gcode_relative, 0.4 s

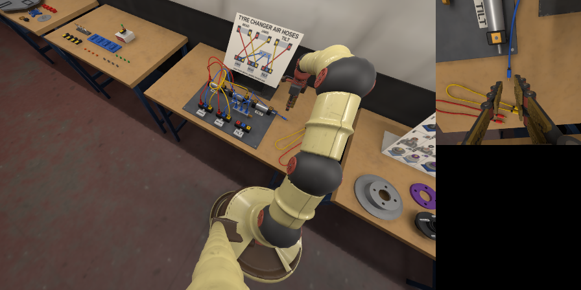R 713 -130 124, -7 -14 -99, 90 -44 -1, 25. Base. Camera 40 202 855, 41 8 -91, 18 -98 0

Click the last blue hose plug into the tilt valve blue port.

G91 G1 X2.8 Y-3.2 Z-17.6 A-0.4 B0.1 C0.1 S24.8
